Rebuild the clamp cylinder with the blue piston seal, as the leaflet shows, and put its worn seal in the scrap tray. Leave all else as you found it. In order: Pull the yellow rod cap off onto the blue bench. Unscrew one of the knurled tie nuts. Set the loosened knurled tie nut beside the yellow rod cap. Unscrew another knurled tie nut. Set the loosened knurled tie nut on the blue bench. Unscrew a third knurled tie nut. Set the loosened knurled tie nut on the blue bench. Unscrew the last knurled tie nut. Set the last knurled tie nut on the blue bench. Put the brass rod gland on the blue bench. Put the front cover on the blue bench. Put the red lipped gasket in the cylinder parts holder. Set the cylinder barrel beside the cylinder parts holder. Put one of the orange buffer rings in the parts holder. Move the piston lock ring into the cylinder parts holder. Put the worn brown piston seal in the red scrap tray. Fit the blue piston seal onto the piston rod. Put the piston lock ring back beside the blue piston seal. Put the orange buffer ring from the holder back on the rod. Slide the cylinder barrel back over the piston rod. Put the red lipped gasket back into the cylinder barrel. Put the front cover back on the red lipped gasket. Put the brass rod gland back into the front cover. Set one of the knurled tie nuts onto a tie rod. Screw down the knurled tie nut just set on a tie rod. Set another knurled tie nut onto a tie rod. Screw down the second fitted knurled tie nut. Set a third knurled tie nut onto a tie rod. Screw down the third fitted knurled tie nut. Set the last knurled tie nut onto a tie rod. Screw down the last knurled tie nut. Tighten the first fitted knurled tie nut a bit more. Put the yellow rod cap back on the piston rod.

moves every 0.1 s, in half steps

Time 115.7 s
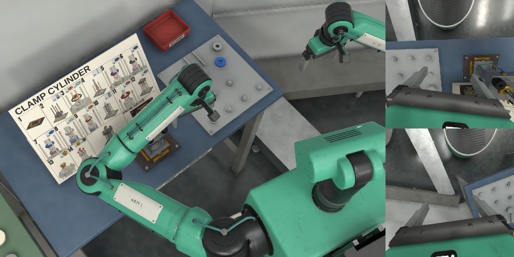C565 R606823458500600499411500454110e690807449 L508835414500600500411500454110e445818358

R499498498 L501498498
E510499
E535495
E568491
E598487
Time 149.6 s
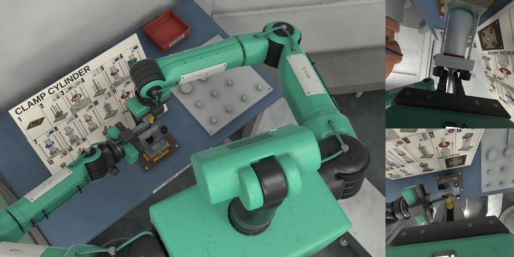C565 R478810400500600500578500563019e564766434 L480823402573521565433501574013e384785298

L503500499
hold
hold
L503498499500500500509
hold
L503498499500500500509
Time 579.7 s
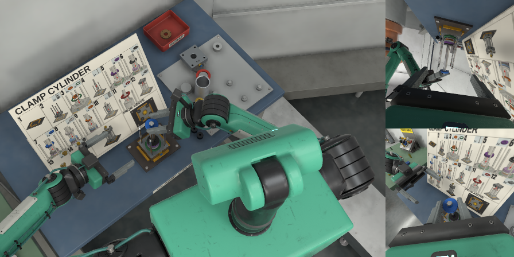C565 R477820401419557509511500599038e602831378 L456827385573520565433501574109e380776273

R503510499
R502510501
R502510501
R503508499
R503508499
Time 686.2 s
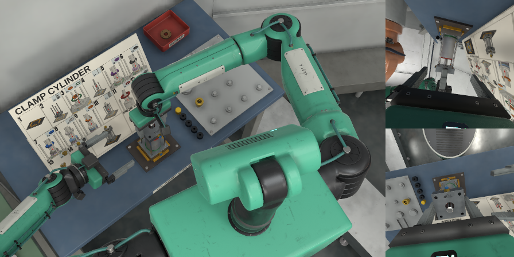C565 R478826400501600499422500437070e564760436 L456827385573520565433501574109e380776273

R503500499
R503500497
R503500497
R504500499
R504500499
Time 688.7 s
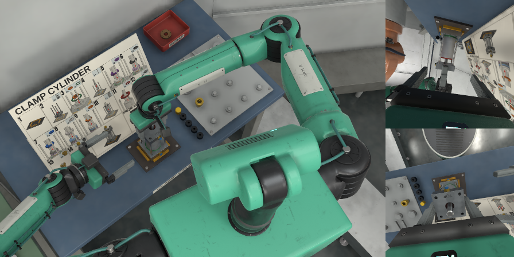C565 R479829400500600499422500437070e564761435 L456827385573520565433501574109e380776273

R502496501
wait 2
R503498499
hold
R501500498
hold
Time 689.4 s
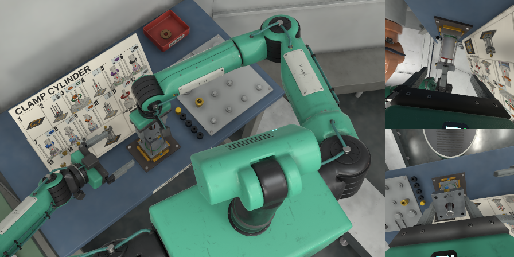C565 R478829400501600499423500436070e564761435 L456827385573520565433501574109e380776273

R503496499
hold
hold
R503498499
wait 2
R503496497
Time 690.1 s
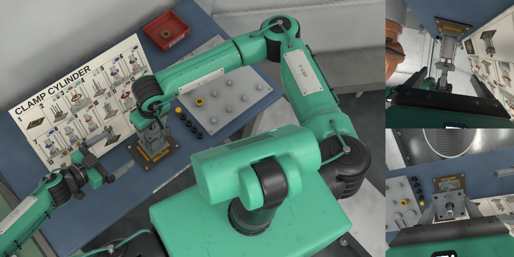C565 R478829400501600499423500436070e564761435 L456827385573520565433501574109e380776273

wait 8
R504498499
R504500499
R503504499
R503504499
hold
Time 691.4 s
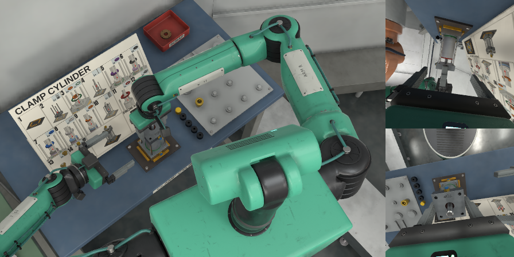C565 R479829400501600499423500436070e564761435 L456827385573520565433501574109e380776273

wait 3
R502502501
R504502499
R505502497
R503502497
hold
R501502496
hold
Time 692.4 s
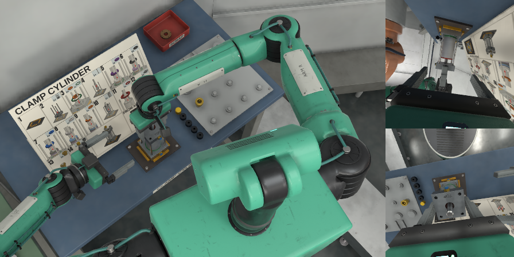C565 R479829400501600499423500436070e564761435 L456827385573521565433501574109e380776273

R499502497
R503500499
hold
R505500497
R504502499
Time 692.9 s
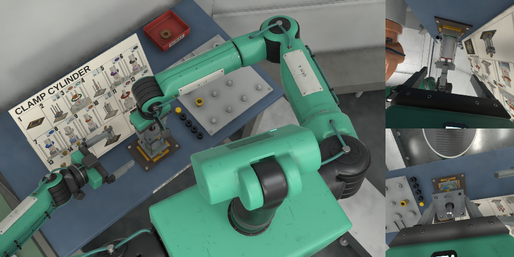C565 R478830400500600499423500436070e564762435 L456827385573520565433501574109e380776273

R504504499
R503504499
R503502499
R503502499
R503504499
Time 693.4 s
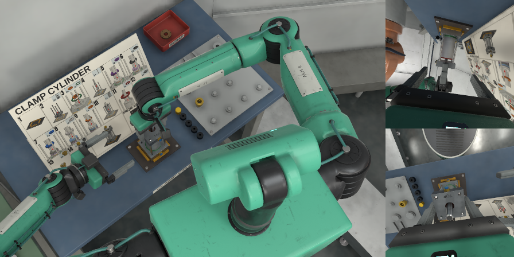C565 R479831400501600499423500436070e564763435 L456827385573520565433501574109e380776273

R503504499
R503504499
R503502499
R504502499
R504502499
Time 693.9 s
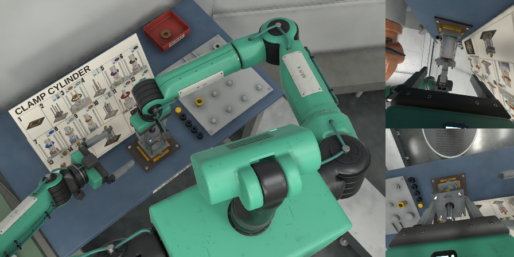C565 R478833400501600499423500436070e564763435 L456827385573520565433501574109e380776273

R503504499
R503504499
R503504499
R503504499
R503506499
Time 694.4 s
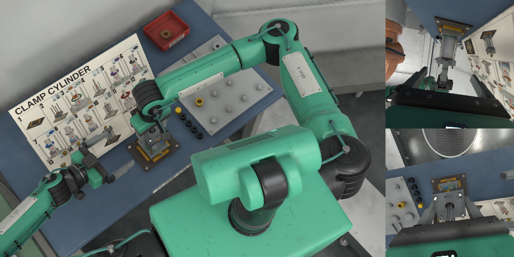C565 R479834400501600499423500436070e563764435 L456827385573520565433501574109e380776273

hold
R504504499500500500500
hold
R504502499501502498500
hold
R503498499500500500500
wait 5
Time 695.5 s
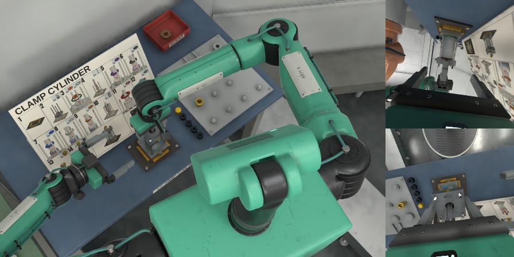C565 R478834400501600500423501436070e563764435 L456827385573520565433501574109e380776273

R504498501
hold
hold
hold
R503498499500500500515
hold
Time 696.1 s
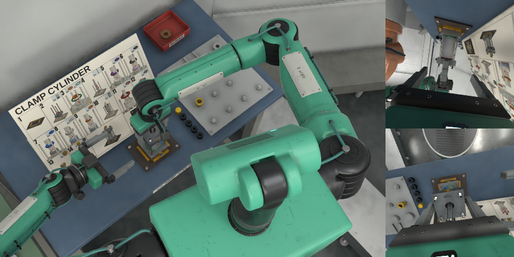C565 R479834400501600499423500436085e563764435 L456827385573520565433501574109e380776273

hold
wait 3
R504488499
R504474499
R503456499
R503444497
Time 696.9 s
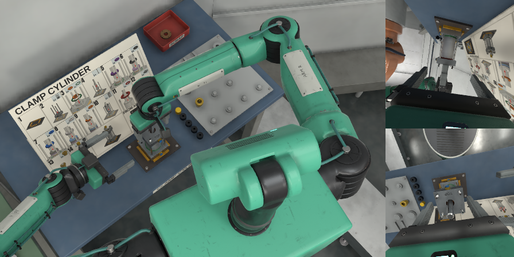C565 R479829400501600499423501436085e564761435 L456827385573520565433501574109e380776273

R503430499
R506426502
R516436514
R531456527500500500460
R543480542499500502460
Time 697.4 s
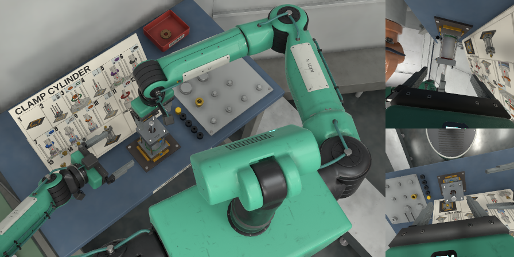C565 R482813403501600500423500437079e568753437 L456827385573520565433501574109e380776273

R553498550499500502463
R556512553500500500500
R555522555
R550532551
R550540546
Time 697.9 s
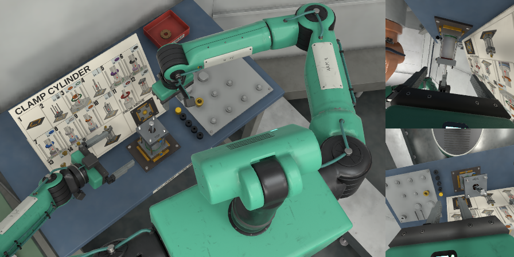C565 R495817417500600499423500436042e585753439 L456827385573521565433501574109e380776273

R547546543
R545550543
R544550545
R543546546
R543546546
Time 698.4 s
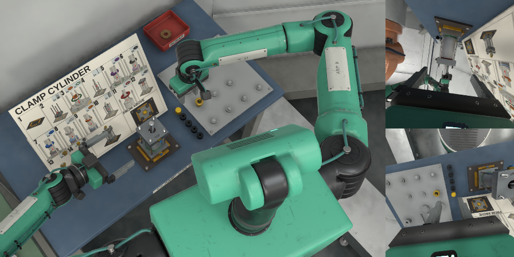C565 R506830429501600499423500436042e597758437 L456827385573521565433501574109e380776273

R545548543
R540552537
R535556533
R521556518501500503500
R509554505
